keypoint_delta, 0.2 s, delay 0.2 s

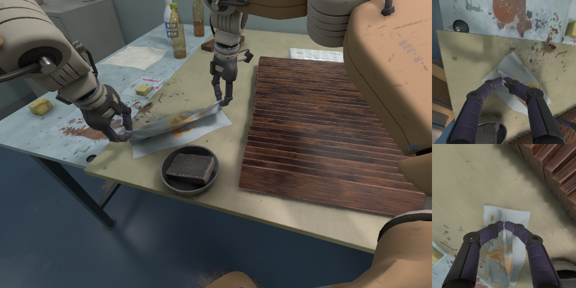R 16 338 514, -7 99 12, 48 14 -87, 0, tips 0 -7 146, 0 7 146. L -225 333 366, 2 92 38, 18 -38 91, 0, tips 0 5 146, 0 -7 148. Camera 1178, 0 72 69, 100 0 0

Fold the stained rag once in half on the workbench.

R487477516484489531487497524t500533476i500454463 L475470526500486525502490527t500466476i500548459
